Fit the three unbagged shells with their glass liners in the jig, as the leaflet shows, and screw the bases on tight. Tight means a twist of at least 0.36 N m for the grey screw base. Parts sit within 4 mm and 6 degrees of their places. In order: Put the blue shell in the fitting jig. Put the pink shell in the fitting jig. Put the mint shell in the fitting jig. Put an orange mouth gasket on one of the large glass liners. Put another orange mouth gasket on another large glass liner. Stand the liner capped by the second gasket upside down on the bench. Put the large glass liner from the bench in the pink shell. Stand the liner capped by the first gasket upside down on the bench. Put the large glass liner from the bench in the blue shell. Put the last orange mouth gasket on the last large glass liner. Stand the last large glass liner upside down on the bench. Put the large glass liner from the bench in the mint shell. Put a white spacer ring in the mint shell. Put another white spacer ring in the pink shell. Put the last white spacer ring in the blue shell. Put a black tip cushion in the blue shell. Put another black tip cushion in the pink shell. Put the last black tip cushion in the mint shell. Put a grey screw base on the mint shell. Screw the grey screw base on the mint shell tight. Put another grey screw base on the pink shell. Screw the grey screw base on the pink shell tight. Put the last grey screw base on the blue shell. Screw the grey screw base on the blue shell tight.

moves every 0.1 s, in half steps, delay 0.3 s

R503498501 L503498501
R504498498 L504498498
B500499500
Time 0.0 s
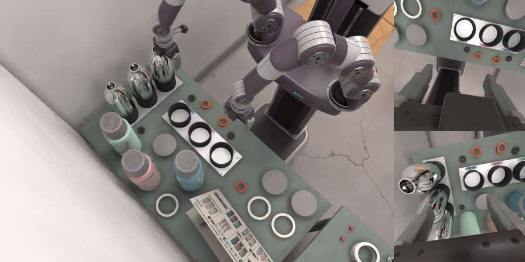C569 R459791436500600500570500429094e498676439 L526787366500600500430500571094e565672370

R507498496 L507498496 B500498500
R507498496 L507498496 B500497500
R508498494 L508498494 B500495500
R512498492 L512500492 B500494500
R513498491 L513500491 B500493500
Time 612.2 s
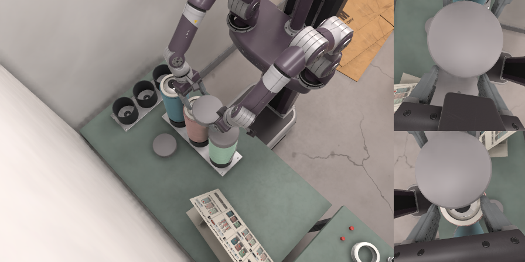C569 R487789387529591470428500431073e506692444 L508789366471591529571500570072e570697385

R507498496 L494498510
R504498500 L492498511
R499498503 L488498515
R496500506 L483500520
R492500511 L480500522
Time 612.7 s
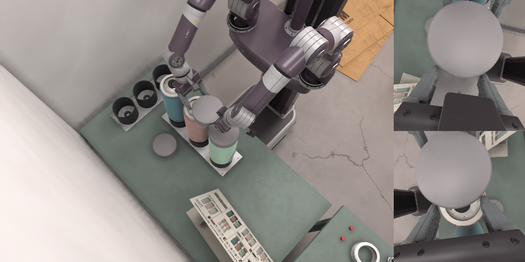C569 R487789387529591470428500430073e506692444 L508789366471591529571500570072e570697385

R487498514 L477498525
R484498517 L477498525
R483500520 L477498525
R483506520 L481504523
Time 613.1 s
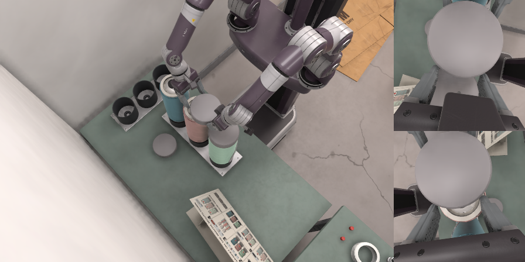C569 R485789390529591470428500430073e505692445 L506789368471591529571500570072e569697386

R482512518 L481510521
R484516517 L484516517
R487518514 L486518516
R494522510 L490522512
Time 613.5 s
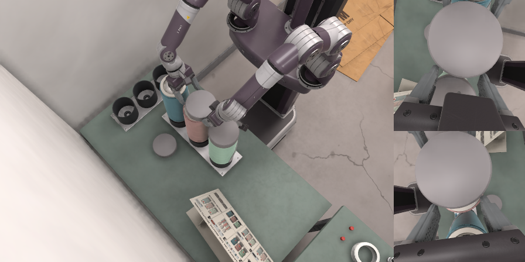C569 R480790394530591470428500430073e502693447 L501789372471591530571500570072e566698387

R499524503 L495524507
R505522497 L496522506
R507518496 L498518505
R507512496 L497512508
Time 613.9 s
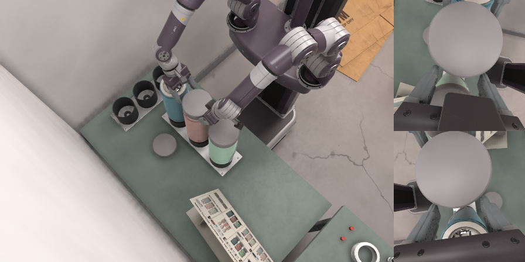C569 R477794397530590470429500430073e499695447 L498794375471591530571500570072e563701387

R507508496 L497506508
hold
hold
hold
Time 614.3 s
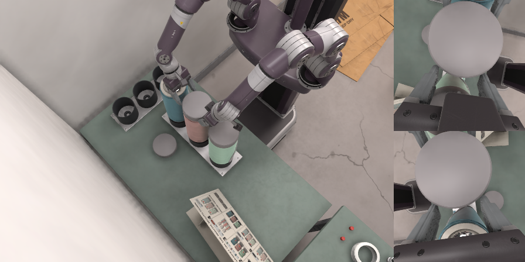C569 R477798397530591470429500430072e497697446 L498798375471591530571500570072e562703386

L496500506
R508500494
R508502494 L496502506
R508504494 L496504506
R509504495 L496504506
